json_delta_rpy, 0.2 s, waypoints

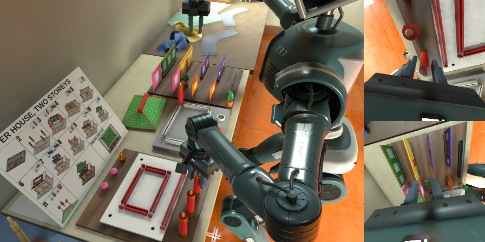R 472 -334 232, 0 0 -100, -100 0 0, 30. L 281 326 71, 0 0 -100, 86 -51 0, 37. Base. Camera 170 835 749, 23 -72 -65, -95 -30 0

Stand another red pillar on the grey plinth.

{"left": {"position": {"x": 0.0, "y": 0.1, "z": -0.1}, "grip": 0.00}}
